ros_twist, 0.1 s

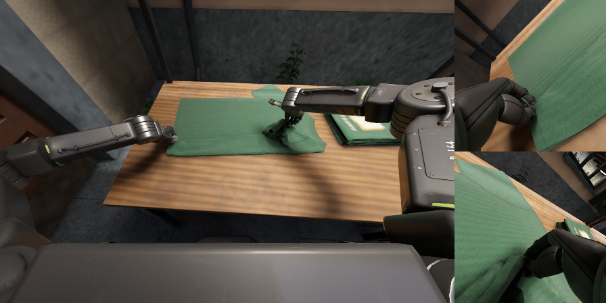R 627 -276 855, -2 1 -100, 75 -66 -3, 0, tips 13 43 100, 19 50 106, 3 48 106, -10 44 102, -24 45 92. L 511 231 848, -5 0 -100, -100 -1 5, 0, tips 14 -44 100, 21 -50 106, 3 -45 105, -10 -44 102, -24 -45 92. Base. Head 0 56. Camera 125 0 1362, 56 0 -83, 0 -100 0

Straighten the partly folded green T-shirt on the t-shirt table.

right_twist: {linear: {x: 0.006, y: -0.007, z: 0.004}, angular: {x: -0.03, y: -0.03, z: 0.02}}
right_gripper: {position: 0.011}
right_thumb: {thumb_x: 0.003, thumb_y: -0.028, thumb_z: 0.005}
right_index: {index_x: 0.000, index_y: 0.000, index_z: 0.000}
right_middle: {middle_x: 0.000, middle_y: 0.010, middle_z: -0.001}
right_ring: {ring_x: 0.000, ring_y: 0.000, ring_z: 0.000}
right_little: {little_x: 0.004, little_y: -0.014, little_z: 0.001}
left_twist: {linear: {x: 0.011, y: 0.001, z: 0.003}, angular: {x: 0.02, y: -0.08, z: 0.00}}
left_gripper: {position: 0.010}
left_thumb: {thumb_x: 0.000, thumb_y: 0.031, thumb_z: 0.002}
left_index: {index_x: 0.000, index_y: 0.000, index_z: 0.000}
left_middle: {middle_x: 0.002, middle_y: -0.012, middle_z: 0.002}
left_ring: {ring_x: 0.000, ring_y: 0.000, ring_z: 0.000}
left_little: {little_x: 0.000, little_y: 0.000, little_z: 0.000}
cmd_vel: {linear: {x: 0.000, y: 0.000}, angular: {z: 0.00}}
head: {pan: 0.00, tilt: 0.00}
